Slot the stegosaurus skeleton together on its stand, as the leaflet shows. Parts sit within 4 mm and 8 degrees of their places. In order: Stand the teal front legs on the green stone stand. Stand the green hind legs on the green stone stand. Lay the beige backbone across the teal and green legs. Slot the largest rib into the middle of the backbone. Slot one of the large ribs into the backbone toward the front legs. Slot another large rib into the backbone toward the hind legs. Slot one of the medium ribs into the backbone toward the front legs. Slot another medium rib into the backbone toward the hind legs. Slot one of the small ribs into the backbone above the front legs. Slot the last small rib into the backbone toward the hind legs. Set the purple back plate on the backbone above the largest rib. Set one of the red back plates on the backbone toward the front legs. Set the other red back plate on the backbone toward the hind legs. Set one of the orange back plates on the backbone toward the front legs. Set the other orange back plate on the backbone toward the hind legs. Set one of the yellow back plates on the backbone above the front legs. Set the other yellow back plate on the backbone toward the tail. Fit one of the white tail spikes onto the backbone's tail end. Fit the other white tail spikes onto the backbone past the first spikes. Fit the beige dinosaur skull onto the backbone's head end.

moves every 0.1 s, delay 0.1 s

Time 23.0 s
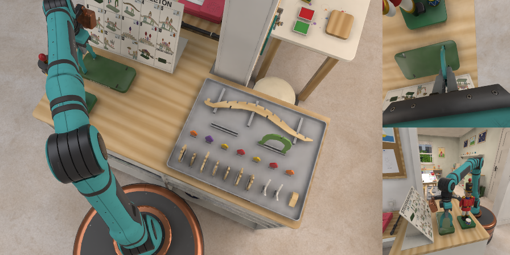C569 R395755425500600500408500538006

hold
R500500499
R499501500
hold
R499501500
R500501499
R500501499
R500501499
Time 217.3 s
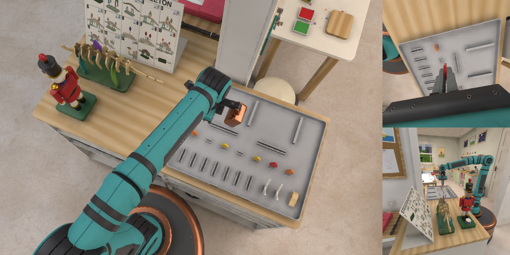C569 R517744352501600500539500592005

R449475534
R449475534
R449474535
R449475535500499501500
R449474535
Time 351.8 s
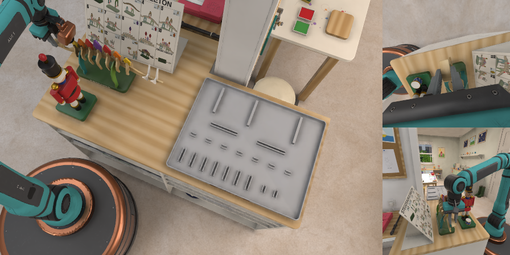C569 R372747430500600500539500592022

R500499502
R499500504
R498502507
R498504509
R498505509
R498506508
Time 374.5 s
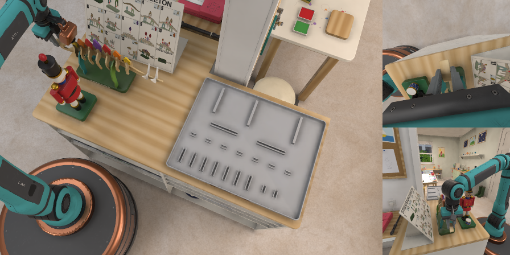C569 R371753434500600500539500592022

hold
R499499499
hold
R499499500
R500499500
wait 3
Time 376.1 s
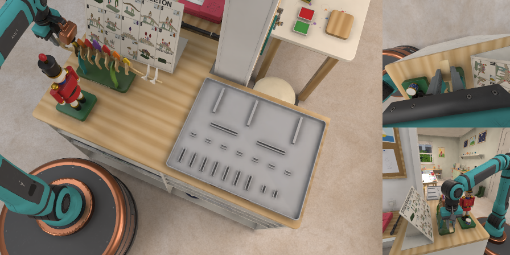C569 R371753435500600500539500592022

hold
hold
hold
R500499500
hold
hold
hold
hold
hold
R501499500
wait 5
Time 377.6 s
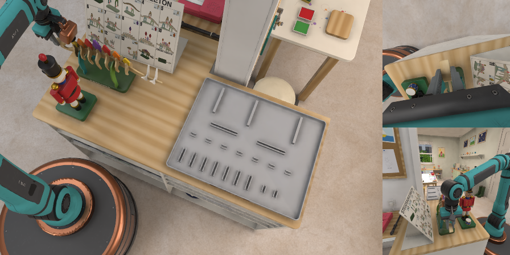C569 R371753435500600500539500592022

hold
R500499498
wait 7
R500499498
hold
hold
hold
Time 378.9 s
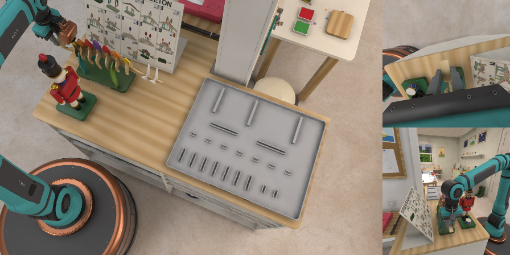C569 R371753435500600500539500592022

hold
R500498499
R500497499
R500496499
R500496499
R500497498
hold
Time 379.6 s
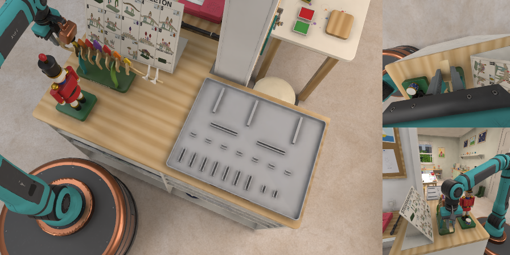C569 R371752435500600500539500592022

hold
R500498498
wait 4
R500500499
hold
R500501499
hold
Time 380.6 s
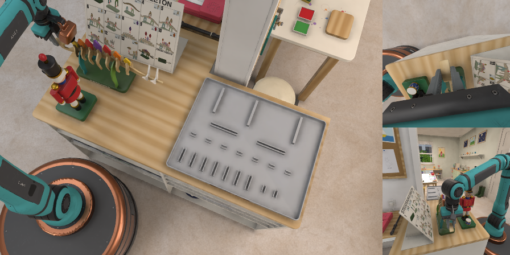C569 R371752435500600500539500592022

R500500498
hold
hold
R500500499
hold
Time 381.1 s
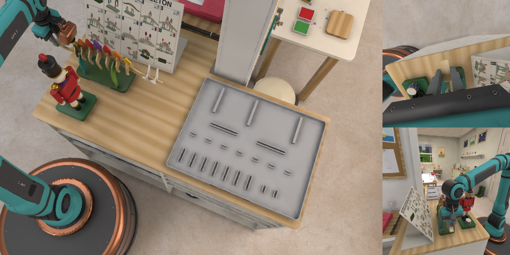C569 R371753434500600500539500592022

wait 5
R501499499
hold
hold
R500499500
hold
R500499500
hold
hold
hold
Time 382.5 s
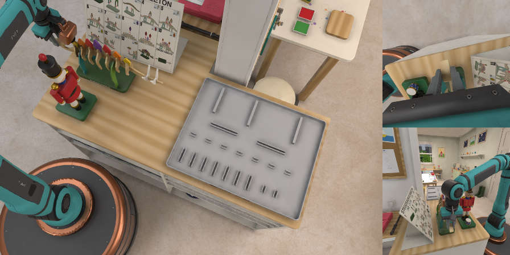C569 R371753435500600500539500592022

R501499500
hold
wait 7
R501499500
hold
hold
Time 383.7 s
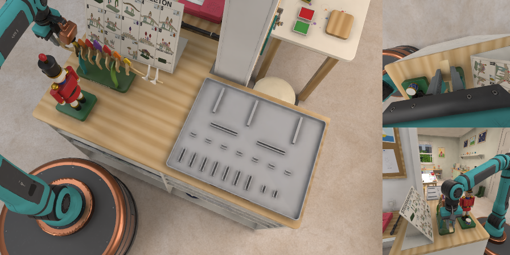C569 R371753435500600500539500592022

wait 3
R500499500
hold
hold
R500500499
hold
R500500498
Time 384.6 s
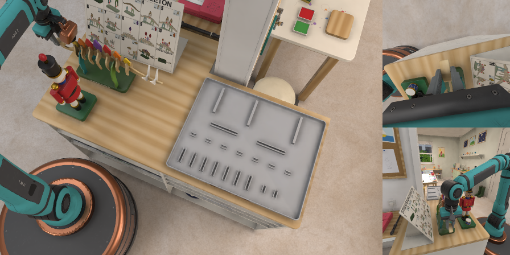C569 R371753435500600500539500592022

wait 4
R500499498
hold
R500500498
hold
hold
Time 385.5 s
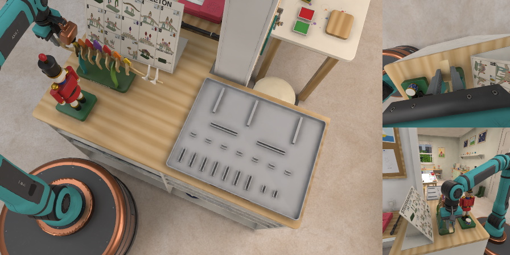C569 R371754435500600500539500592022

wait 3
R500500499
hold
R500501499
R500502499
hold
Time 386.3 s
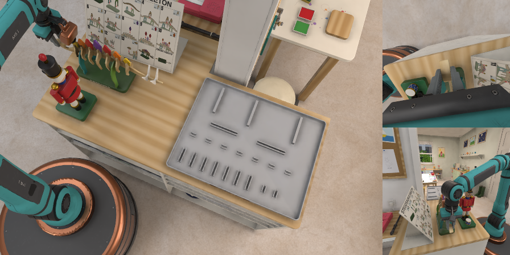C569 R371754435500600500539500592022

R501502499
R501502498
R501502498
R500502499
R500502499
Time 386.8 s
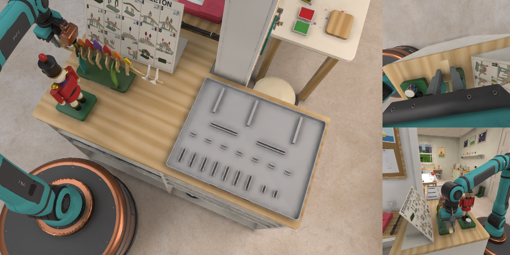C569 R371755435500600500539500592022

R500502499
R500502499
hold
R500500499
R500499499500500500500
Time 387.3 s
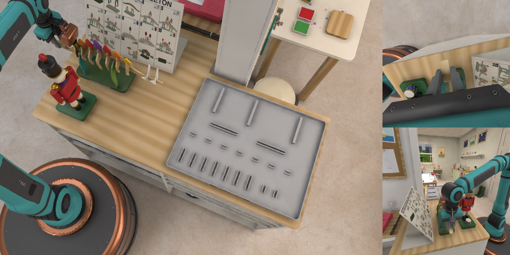C569 R371756435501600500539500592022

hold
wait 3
R500498499500500501514
R500498499500500501513
hold
R500498499
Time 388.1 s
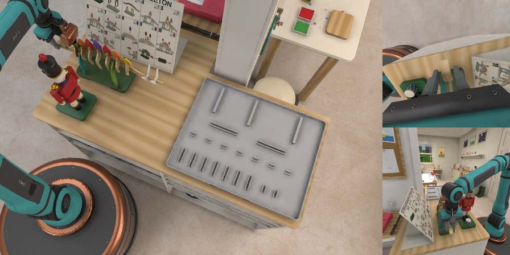C569 R371756435501600499539500592035

hold
hold
R500491499
R500482499501500500504
R501469499
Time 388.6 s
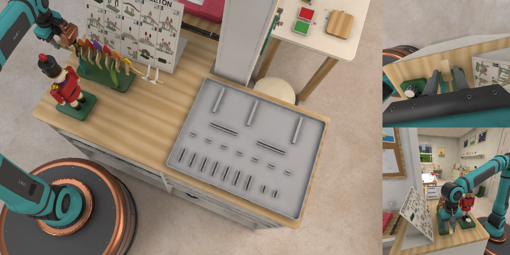C569 R371756435500600499539500592035

R502458498500500500512
R502448498
R502441498500500500513
R502437498
R503436497500499500510
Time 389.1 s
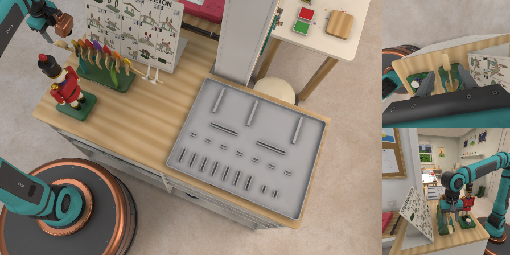C569 R372740435500600500539500592060

R505441496500497500500
R507448496500494500504
R511460495500490500500
R514471494500485500503
R517481493500481500500
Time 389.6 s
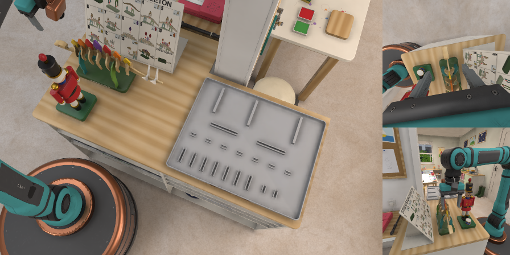C569 R374719434501600500534500594074

R519487492500478500504
R521490492500477500500
R521491491500476500503
R522492491500476500500
R522492492500475500503
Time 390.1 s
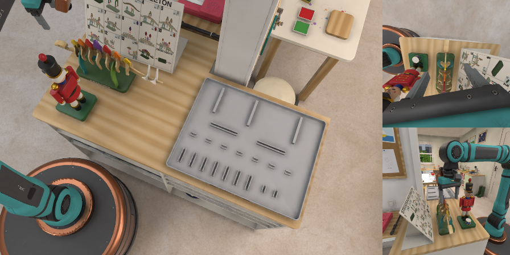C569 R381714432500600500507500600084

R521492493501476500500
R521492493501476500503
R520492493500476499500
R520492493500476499503
R521492492500476499500
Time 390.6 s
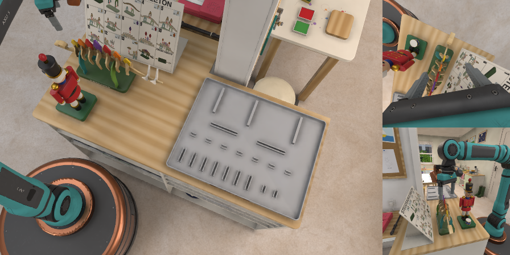C569 R389711429500600500474500597090

R521492492500476500503
R521492491500476500500
R521492491500476500504
R521492491500475500500
R521492491500475500503
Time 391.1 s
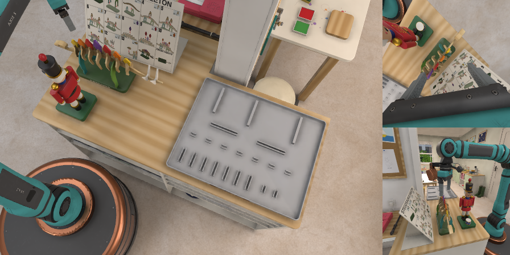C569 R397708426500600500445500583100

R521492492500476500500
R521492493500476500503
R521491493500477500500
R521492492500477500500
R518492493500479500500
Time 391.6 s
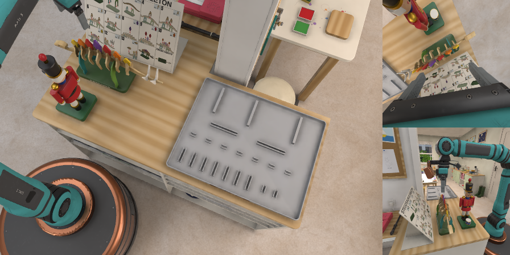C569 R405705424500600500421500561106

R516494493501482500500
R512495495501486500500
R509496496500490500500
R506497497500493500500
hold
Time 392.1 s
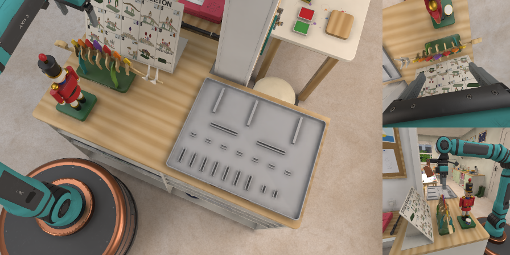C569 R411703422499600501409499541106

hold
hold
hold
hold
hold
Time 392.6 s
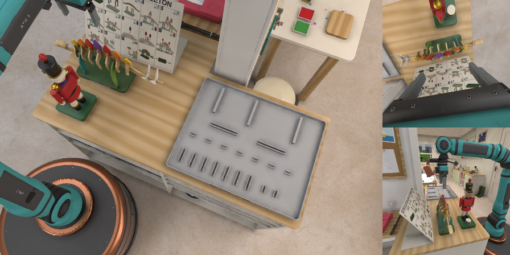C569 R412703422499600501407499538106

hold
hold
hold
hold
hold
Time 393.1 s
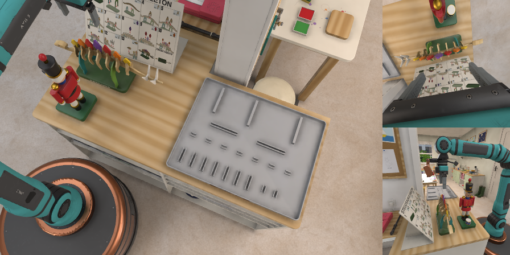C569 R412703422499600501407499538106

done
